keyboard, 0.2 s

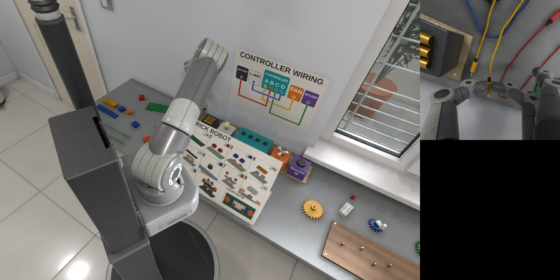R -46 939 1081, 0 100 0, -98 0 22, 4, tips 0 -16 158, 30 96 175, 0 11 160, -30 98 175. Base. Camera 992, 3 73 68, 100 -5 0

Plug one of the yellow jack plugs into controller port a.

> d1 r21 s1 x4 index 0 -1 0 ring 0 -1 1
